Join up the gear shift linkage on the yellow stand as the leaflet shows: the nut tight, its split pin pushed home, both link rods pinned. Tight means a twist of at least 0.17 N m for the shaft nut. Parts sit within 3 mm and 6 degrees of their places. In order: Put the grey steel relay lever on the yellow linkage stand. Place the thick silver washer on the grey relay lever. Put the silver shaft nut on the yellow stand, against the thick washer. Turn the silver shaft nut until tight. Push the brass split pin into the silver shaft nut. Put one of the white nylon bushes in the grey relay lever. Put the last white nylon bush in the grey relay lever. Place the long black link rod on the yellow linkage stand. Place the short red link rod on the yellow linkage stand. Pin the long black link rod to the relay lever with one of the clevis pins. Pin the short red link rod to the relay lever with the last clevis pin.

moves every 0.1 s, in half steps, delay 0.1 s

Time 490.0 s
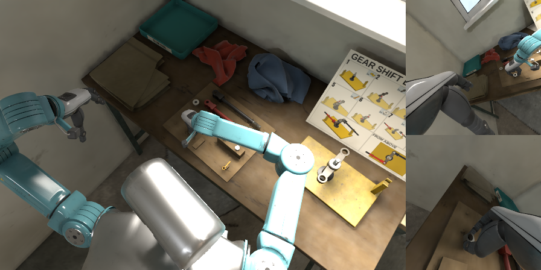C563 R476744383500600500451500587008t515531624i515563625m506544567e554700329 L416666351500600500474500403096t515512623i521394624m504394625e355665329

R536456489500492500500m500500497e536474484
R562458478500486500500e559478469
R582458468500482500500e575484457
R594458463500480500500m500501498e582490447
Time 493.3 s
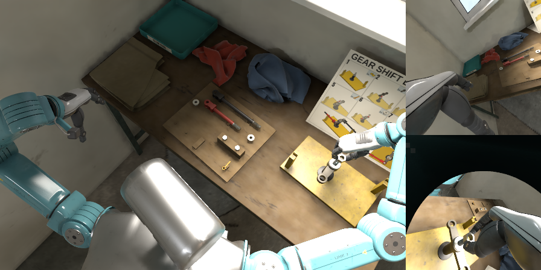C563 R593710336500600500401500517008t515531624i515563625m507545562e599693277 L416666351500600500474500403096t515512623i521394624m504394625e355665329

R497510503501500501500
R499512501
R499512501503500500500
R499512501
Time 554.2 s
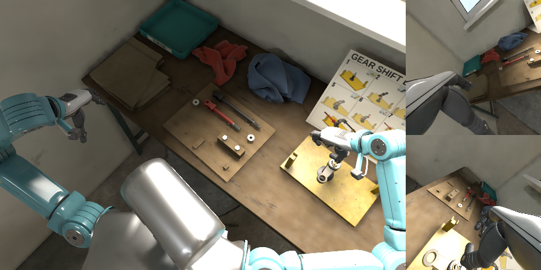C563 R576708344501600500443501582021t516522606i517573608m506544574e600688263 L417666351500600500474500403096t515512623i521394624m504394625e354664327

R413520562501532501500
R416536559500532500500
R423554554501532501500
R428568551503532500500
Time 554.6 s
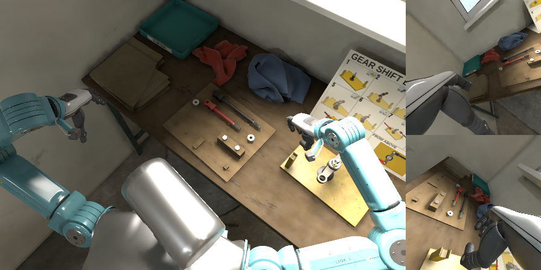C563 R558714357501600500463501593021t516522606i517573608m506544574e598684274 L417666351500600500474500403096t515512623i521394624m504394625e354665327

R432574549503532500500e481492561
R434574548500530500500e474488568
R438574546500530500500
R442576542500530500500
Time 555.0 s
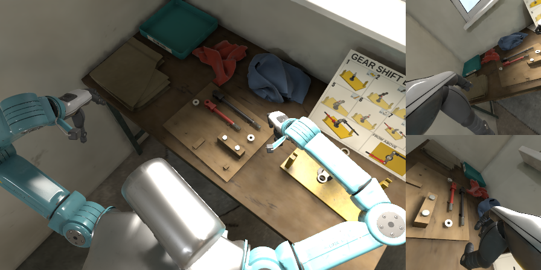C563 R546727366501600500482500598021t516522606i517573608m506544574e595682284 L417666351500600500474500403096t515512623i521394624m504394625e354664327

R455570532503526500500
R470558522503520500500
R485534511
hold
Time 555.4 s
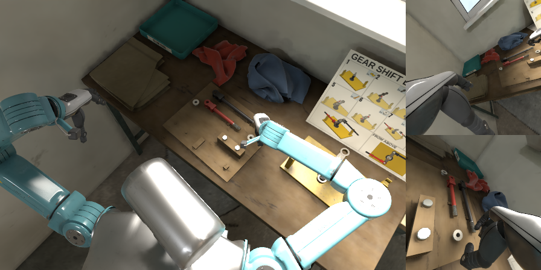C563 R536742373501600500501500600021t516522606i517573608m506544574e588685298 L417666351500600500474500403096t515512623i521394624m504394625e354665327

hold
R501500499
hold
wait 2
R487510499
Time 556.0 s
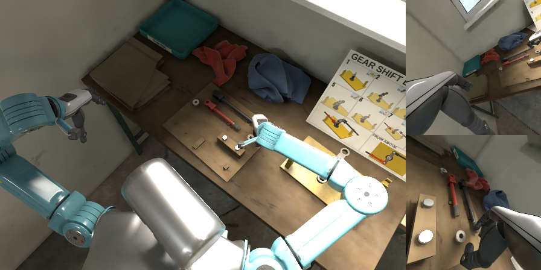C563 R536742374501600501501499600021t516522606i517573608m506544574e588685298 L417666351500600500474500403096t515512623i521394624m504394625e354665327

R477522499
R479528497
R487526497
R494516498
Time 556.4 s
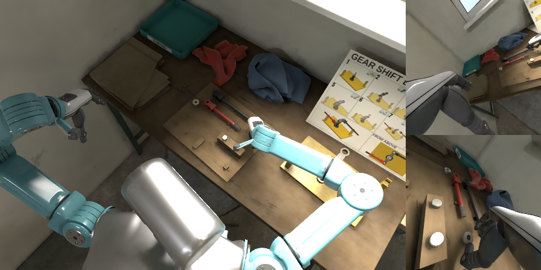C563 R532747373501600500501499600021t516522606i517573608m506544574e587687301 L417666351500600500474500403096t515512623i521394624m504394625e354665327

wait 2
Rt500503500i500497500
Rt501505500i501495500
hold
Ri501495500
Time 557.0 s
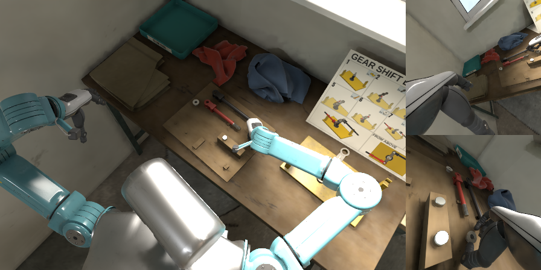C563 R532748373501600501501499600017t517525606i517569608m506544574e587688301 L417666351500600500474500403096t515512623i521394624m504394625e354665327

Ri500495500
Rt500501500i500495500
Rt500502500i500495500
Rt500503500i500495500
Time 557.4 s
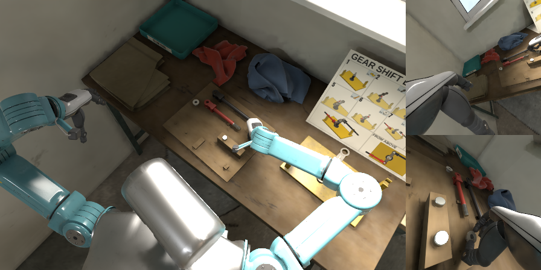C563 R532748373501600501501499600012t517527606i518564608m506544574e587688301 L417666351500600500474500403096t515512623i521394624m504394625e354665327

Rt500500499i500499500
R500502500t500502499i500498499m500500499
Rt500503498i501497498m500500497
hold
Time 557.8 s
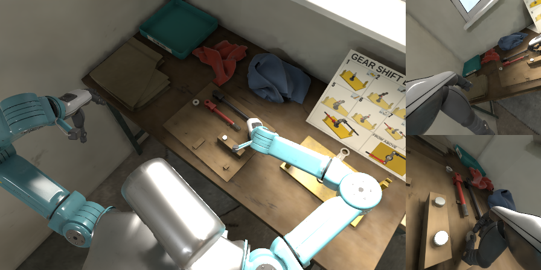C563 R532748373501600501501499600011t517528607i518563608m507544573e587688301 L417666351500600500474500403096t515512623i521394624m504394625e354665327

Rt500503499i501495498m500500497
Rm500500497
Rm500500497
hold
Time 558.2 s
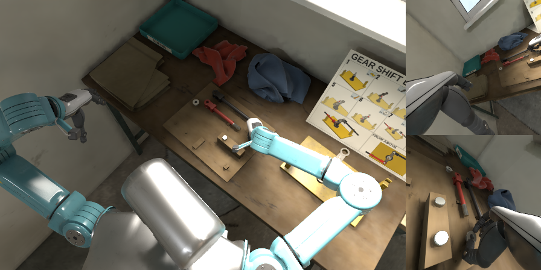C563 R532748373501600501501499600010t517528607i518564608m507544569e587688301 L417666351500600500474500403096t515512623i521394624m504394625e354665327

R500492500m500500497
R500474500e498480496
R508458497500498500500
R521452492500492500500t500503498m500501497
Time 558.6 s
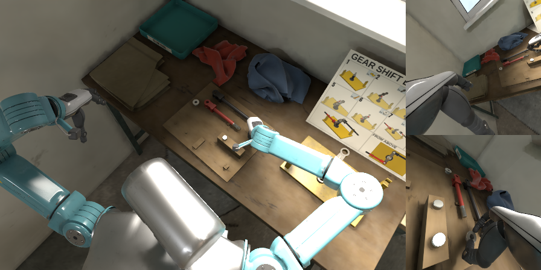C563 R532744373501600501501499600010t517528607i518563608m507544567e587686301 L417666351500600500474500403096t515512623i521394624m504394625e354664327

R542452486500482500500
R563448481500470500500
R578446475500464500500
R585446471500462500500
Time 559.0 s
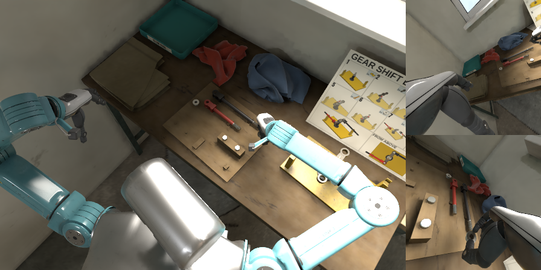C563 R544732369501600501482499598011t518528607i518563608m507545564e594684287 L417666351500600500474500403096t515512623i521394624m504394625e354664327

R587446471500460500500
R587442471500460500500
R586442469499460499500
R583442469499458499500
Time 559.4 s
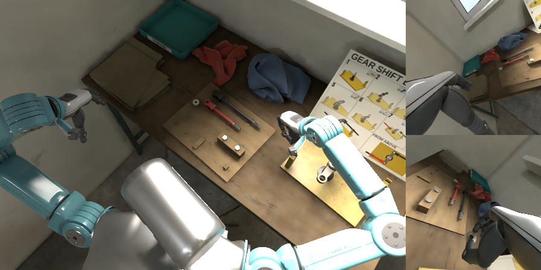C563 R562721362501600501456499590011t518528607i518563608m507545564e598686275 L417666351500600500474500403096t515512623i521394624m504394625e354664327

R585442471499458499500
R587444471499460499500e498490496 Le501500499
R592464469499460499500e499490501
R594496466499458499500
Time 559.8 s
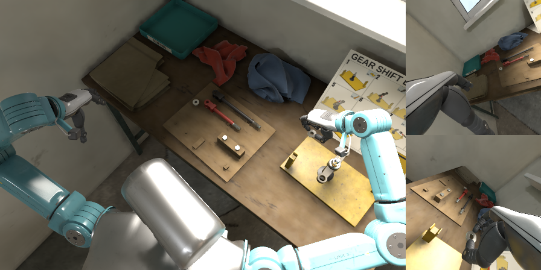C563 R580710356500600502432499573011t518528607i518563608m507545564e599686273 L417666351500600500474500403096t515512623i521394624m504394625e354665327

R594526466499458499500
R593544467499460499500
R580546472499464499500
R560544478497470497500
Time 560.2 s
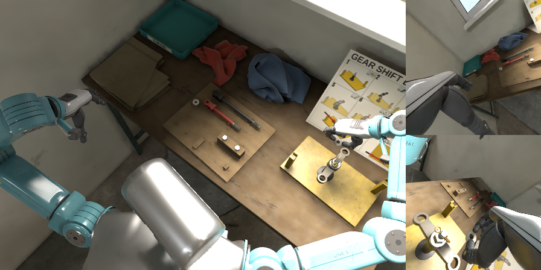C563 R598716349499600502414498552011t518528607i518563608m507545564e599688276 L417666351500600500474500403096t515512623i521394624m504394625e354664327

R536532486497480497500
R517518493
hold
hold
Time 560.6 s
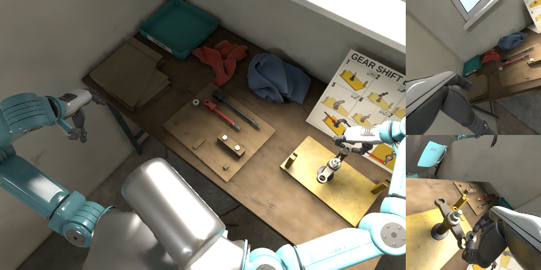C563 R603721347500600501410499544011t518528607i518563608m507545564e598690278 L417666351500600500474500403096t515512623i521394624m504394625e354664327

hold
hold
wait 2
R500502503493498502500
R504506504486498504500
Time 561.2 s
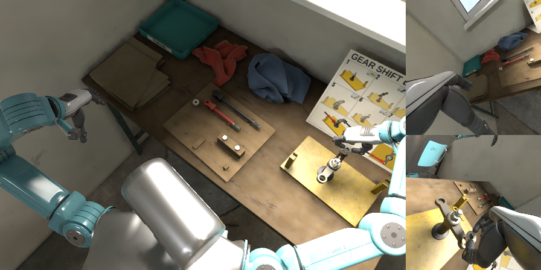C563 R603721347500600500410500543011t518528607i518563608m507545564e598689279 L417666351500600500474500403096t515512623i521394624m504394625e354664327

R506508505480500504500
R504508504483500504500
R501504501490500502500
hold
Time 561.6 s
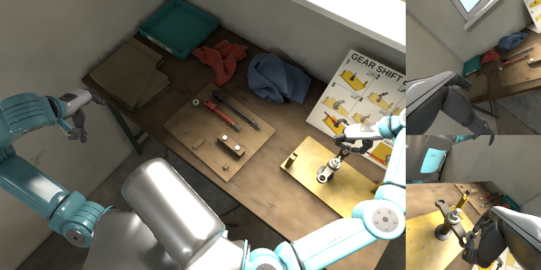C563 R604722348497599489410502543011t518528607i518563608m507545564e595689286 L417666351500600500474500403096t515512623i521394624m504394625e354664327

hold
hold
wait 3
R500502500497500500500
R500506500
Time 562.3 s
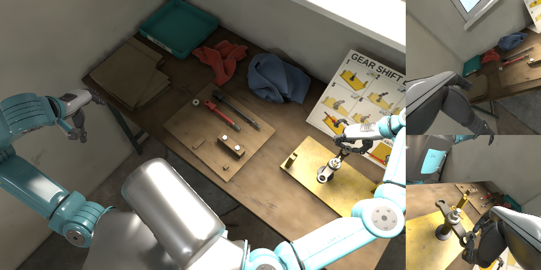C563 R604722347497599489410502543011t518528607i518563608m507545564e595688287 L417666351500600500474500403096t515512623i521394624m504394625e354664327

R499512499496500499500
R499512499
R500512500
R500512500
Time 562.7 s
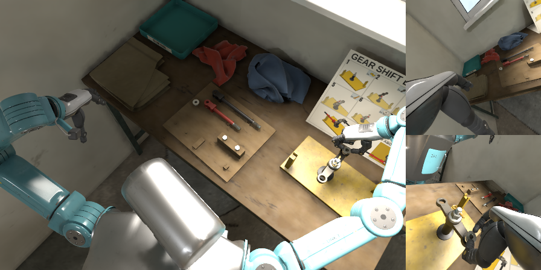C563 R603724347497599486410504543011t518528607i518563608m507545564e595689287 L417666351500600500474500403096t515512623i521394624m504394625e354664327

R500512500
R500514500499500501500
R500498500
R499496499
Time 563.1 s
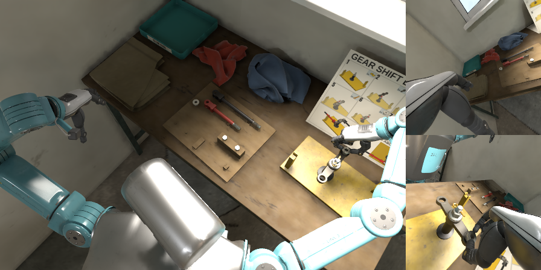C563 R604725348497599486410503543011t517529606i518564608m507545564e595690288 L417666351500600500474500403096t515512623i521394624m504394625e354664327

R499498499501500499500
hold
hold
hold
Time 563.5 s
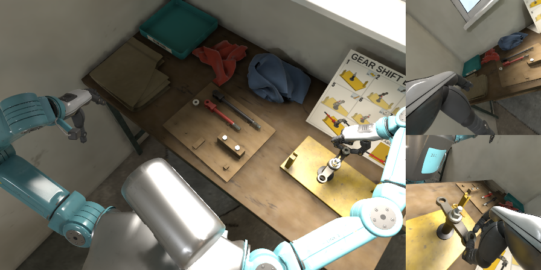C563 R603725347497599486410503543011t517528607i518564608m507545564e595690287 L417666351500600500474500403096t515512623i521394624m504394625e354664327

R501502499
R501506499
R500510500
R500514500
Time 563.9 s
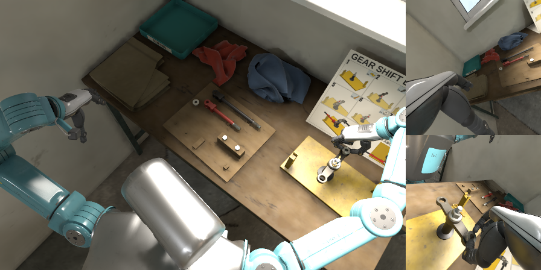C563 R603725348497599487410503543011t517528607i518564608m507545564e595690287 L417666351500600500474500403096t515512623i521394624m504394625e354664327

R499514499
R500498500
hold
hold
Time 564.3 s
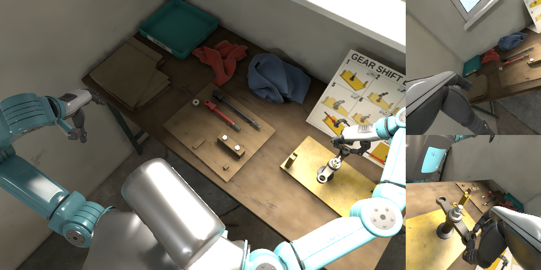C563 R604725348497599486410503543011t517529606i518564608m507545564e595690288 L417666351500600500474500403096t515512623i521394624m504394625e354664327

R500500497
hold
hold
R500488500
